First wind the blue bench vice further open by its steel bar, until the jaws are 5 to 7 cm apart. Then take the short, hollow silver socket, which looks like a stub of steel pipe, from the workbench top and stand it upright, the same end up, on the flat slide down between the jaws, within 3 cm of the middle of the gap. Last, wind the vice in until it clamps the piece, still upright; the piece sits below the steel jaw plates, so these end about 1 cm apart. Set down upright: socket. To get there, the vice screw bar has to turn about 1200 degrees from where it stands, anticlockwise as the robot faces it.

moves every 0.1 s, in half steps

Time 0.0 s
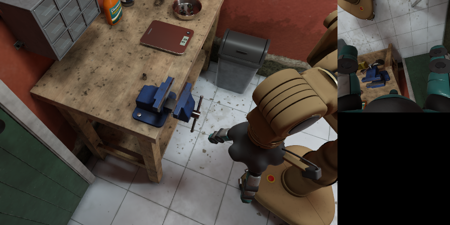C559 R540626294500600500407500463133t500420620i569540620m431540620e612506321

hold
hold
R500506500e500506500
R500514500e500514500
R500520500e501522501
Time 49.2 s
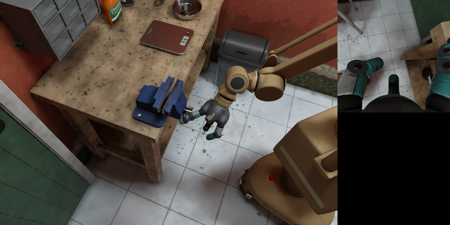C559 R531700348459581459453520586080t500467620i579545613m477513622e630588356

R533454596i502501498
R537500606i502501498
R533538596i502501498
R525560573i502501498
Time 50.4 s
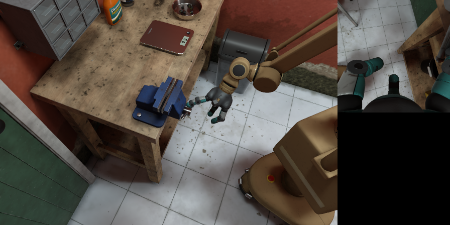C559 R540715373457580459452518586084t500467620i584548607m477513622e622597369

hold
hold
R499504493i500500501
R496510487i500500501
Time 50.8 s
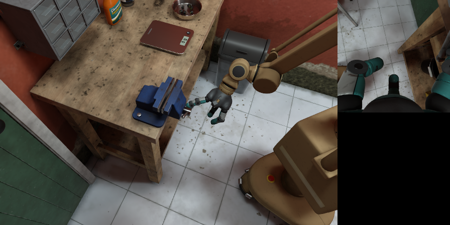C559 R539716372457580459453518586085t500467620i586550606m477513622e621597369

R495512486i499499501
R495508489i499500500
Ri500500499
Ri499499502
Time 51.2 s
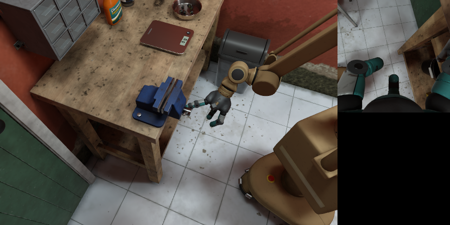C559 R538718371457580459453519586085t500467620i586550606m477513622e619599369

Ri499499502
Ri499499501
R499500496i499500500
R499502493i501501499
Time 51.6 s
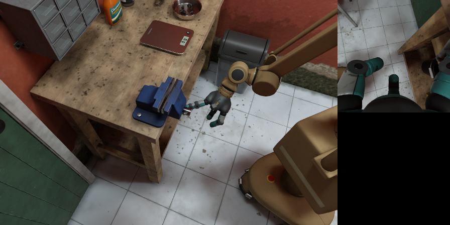C559 R539718370457580459453519586087t500467620i588551604m477513622e619599369

R496504490i502501498
R495506489
R495504489
R496504487
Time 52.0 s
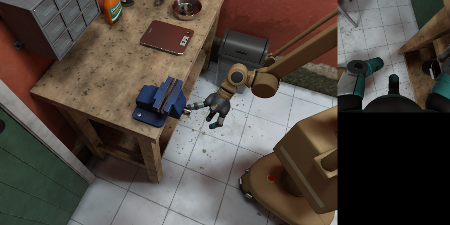C559 R538719369457580459453519586088t500467620i590552601m477513622e618599369

R495504486
R495504486
R495504486
R495502486
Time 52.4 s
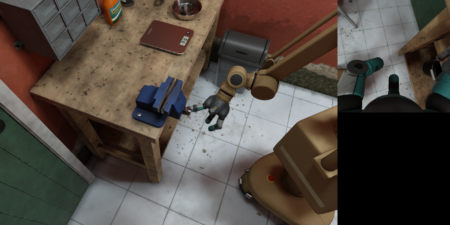C559 R537720367456580459454519587088t500467620i590552601m477513622e617600368

R493502484
R493502484
R493502484
R493502481
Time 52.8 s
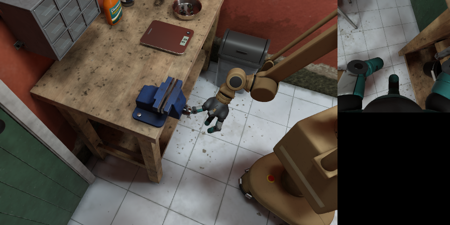C559 R536721365456580459454519587088t500467620i590552601m477513622e616601367

R493500481
R501500499500500500500
R503498503503496500500
hold
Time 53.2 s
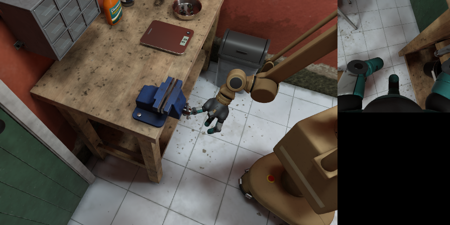C559 R536721364456580459455520587088t500467620i590552601m477513622e616601367

R499498499i499499502
hold
Ri499499501
hold
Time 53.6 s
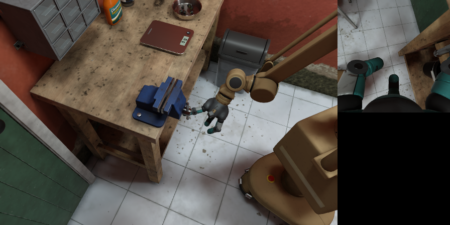C559 R536721364456580459454519587088t500467620i589552602m477513622e616601367

Ri500500499
hold
hold
R500498497501496499500
R499498499503494497500
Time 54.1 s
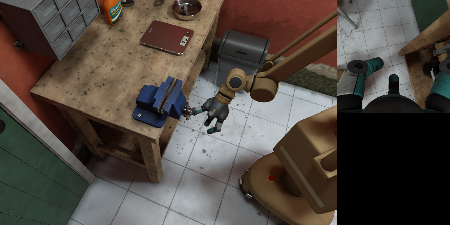C559 R536721364457580459453519586087t500467620i588551603m477513622e616601367

R497498497504494499500
R496498493
R496500487
R495500486
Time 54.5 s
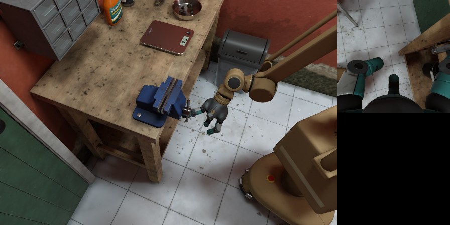C559 R535721363458581459451518586087t500467620i588551604m477513622e616601366

R496500487
R496498487
R496498487
R495498486
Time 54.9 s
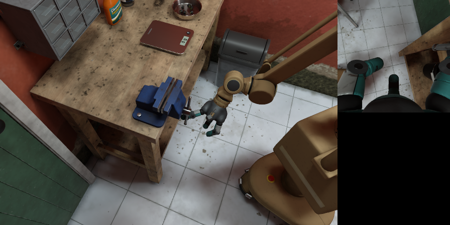C559 R534721361458581459452518586087t500467620i588551604m477513622e615601365

R495498486
R496496487
R496496487
R496496487
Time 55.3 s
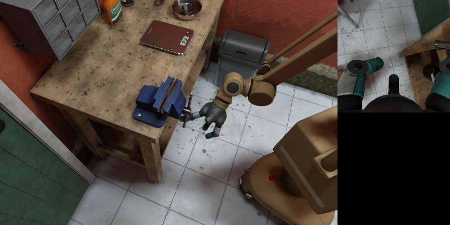C559 R533720359458581459452518586087t500467620i588551603m477513622e615601363

R496496487
R496496487
R495496489
R495494489
